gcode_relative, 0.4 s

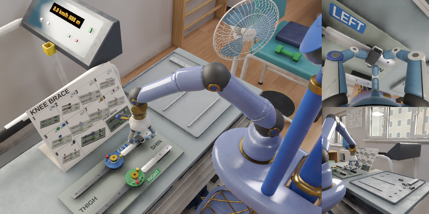R 485 269 49, 0 0 -100, -1 -100 0, 38, tips 0 -28 132, 23 14 132, -23 13 132. Base. Camera -133 875 1138, 44 -53 -72, -76 -65 1

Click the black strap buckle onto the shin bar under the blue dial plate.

G91 G1 X1.6 Y4.5 Z11.8 A0.0 B0.0 C0.0 S38.1
M100 (thumb) 0.0 1.1 0.5
M100 (index) 0.5 0.0 1.0
M100 (middle) 0.4 0.0 1.1
